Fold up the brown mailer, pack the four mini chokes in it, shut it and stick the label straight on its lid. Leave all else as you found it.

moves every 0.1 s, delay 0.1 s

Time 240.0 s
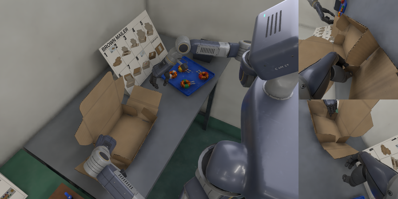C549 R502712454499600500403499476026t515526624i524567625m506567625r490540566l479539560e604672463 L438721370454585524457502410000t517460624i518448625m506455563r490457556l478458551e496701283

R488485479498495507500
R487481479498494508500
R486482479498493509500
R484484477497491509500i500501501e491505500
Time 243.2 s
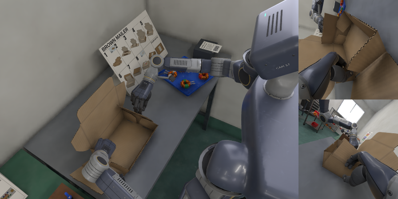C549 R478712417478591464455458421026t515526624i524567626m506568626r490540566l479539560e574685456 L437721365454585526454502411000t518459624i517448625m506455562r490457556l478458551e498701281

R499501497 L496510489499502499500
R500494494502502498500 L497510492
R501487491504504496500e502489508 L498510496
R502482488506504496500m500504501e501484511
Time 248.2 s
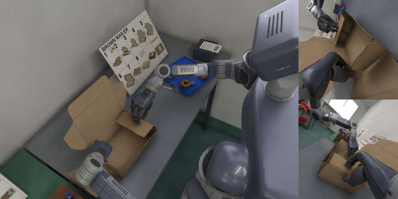C549 R478710402473590467444457429027t515526624i524567625m507569625r490540566l479539560e578687455 L435719363456586526452502412000t517460624i517448625m506455563r490457556l478458551e495699281

Rm499482495 L500497501t500503500i499497500
Rm499482494 L500482500t500504500i499497500
L501466500500499500500t499512500i498487500m500502504r500502504l501502502
Ri499499500 L506463500500496498500t499519500i499479500m500503505r500501503l500501502e487486496
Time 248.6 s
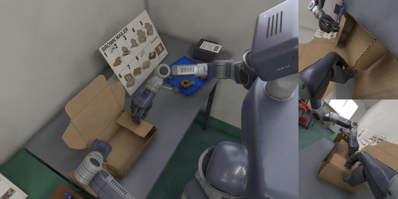C549 R478710402473590467444457429027t515526624i524567625m507569626r490540566l479539560e578687455 L434714363456586526453502412000t517465624i516445625m506455563r490457556l478458551e492697280

Rm499482494 L510469500500492495500t499517500i499481500m500501507r500502507l501502506e492490495
L515482499500489494500t499511500i500488500r500500504l500501504
Rm499481494 L518493499501486493500m500499506r500501503
L520498499501485492500r500500502l500500502
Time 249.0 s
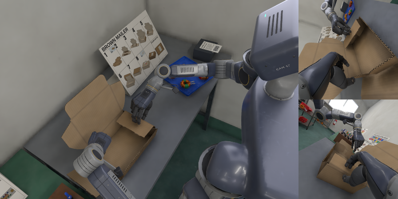C549 R478710402473590467444457429027t515526624i524567626m506569626r490540566l479539560e578687455 L440703362459589521465506406027t515483624i515424625m506457570r490459562l478460556e492696279

L520499498501485492500r500500502
L520499498500485492500r500500502
Ri500500499m499481493 L519500498500485491500r500500502l500500502
L519500499501485492500
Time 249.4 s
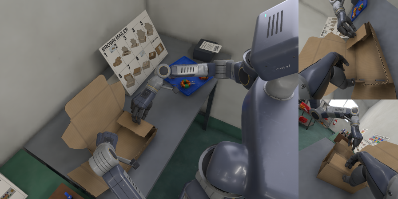C549 R478710402473590467444457429027t515526625i524566626m506568626r490540566l479539560e578687455 L448702361466593513489510401029t515484624i515423625m506457574r490459564l478460558e498701279

Rt500502499 L519499498500485492500r500501501
L519498498500485492500l501500500
Ri500501501m500481494 L518499498500485492500
Rt500503500 L518499498501485492500e508506503
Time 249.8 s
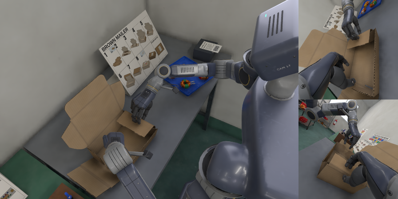C549 R478710402473590467445457429027t515525624i524566625m505568625r490540566l479539560e578687455 L457702360476597508514512402029t515484624i515423625m506457574r490460566l479461559e504705282

L518499498501485492500
L518499497500485491500
L519500497500485491500
L519502498500485492500
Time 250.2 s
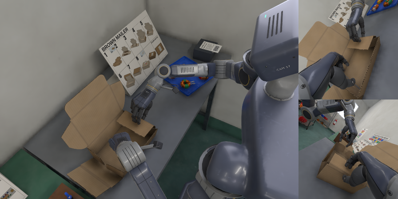C549 R478710402473590467444457429027t515526625i524568626m506568625r490540566l479539560e578687455 L465702359487599505538510408029t515484624i515423625m506457574r490460566l479461559e507707284

Rt500503500 L520506500500486493500
L519515503500489494500
L516523506500493496500
Rt501504499 L512527510500496498500
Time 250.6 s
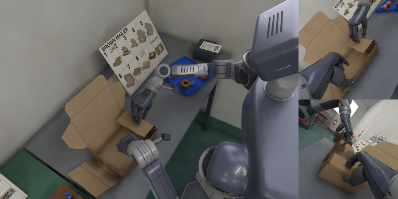C549 R478710402473590467444457429027t515526625i524568626m506568625r490540566l479539560e578687455 L474707359496600505556506417029t515484624i515423625m506457574r490460566l479461559e519713289

L509526511
L505516507
Rm499480494
hold
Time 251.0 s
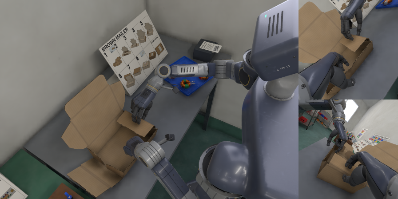C549 R478710402473590467444457429027t515526625i524568626m506568625r490540566l479539560e578687455 L477716363497600505558506419029t515484624i515423625m506457574r490460566l479461559e531716295

L500500500
hold
Rt500503499
hold
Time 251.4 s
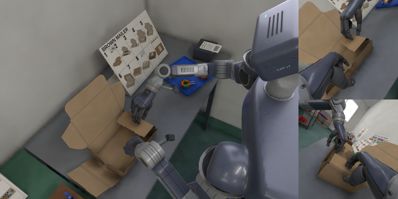C549 R478710402473590467445457429026t515526624i524567626m506568625r490540566l479539560e578687455 L477716363497600505558506418029t515484624i515423625m506457574r490460566l479461559e531716295

hold
hold
L501499501
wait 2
Rm499479493
hold
L499500501t500495500i500504500
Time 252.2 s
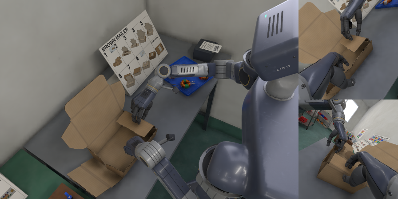C549 R478710402473590467445457429026t515526624i524567626m506568625r490540566l479539560e578687455 L477715363497600505558506418029t515484624i515423625m506457574r490460566l479461559e531716295

Rm500479493 L496501502
L494501503t500495500i500504500
Rt501503500 L494501504t500495500i500504500
R502511503502500497500 L494500504t500496500i500504500
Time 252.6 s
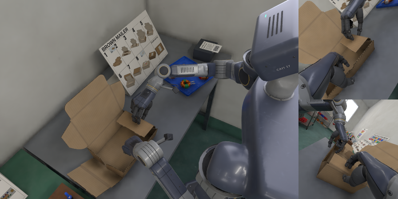C549 R478710402472590467444457429026t515526624i524567626m507568625r490540566l479539560e578687455 L475716364497600505558506418021t515478625i515428625m506457574r490460566l479461559e527715293

L493500504t500496500
L495500503t500496500i500504500
Lt499500500
Li499504500
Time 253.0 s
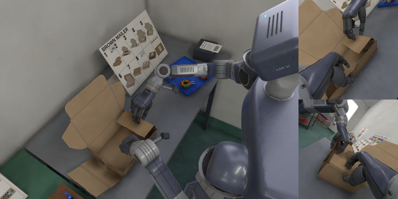C549 R478710402473590467444457429026t516526625i524567626m507566625r490540566l479539560e578687455 L473716365497600505558505418017t515476625i516432625m506457574r490460566l479461559e523714291

Rt499503500 Li499504500
Rm498481493 Li500504500
Rt499503499 Li501504500
Li501504500
R502511503m498482493 Li500504500
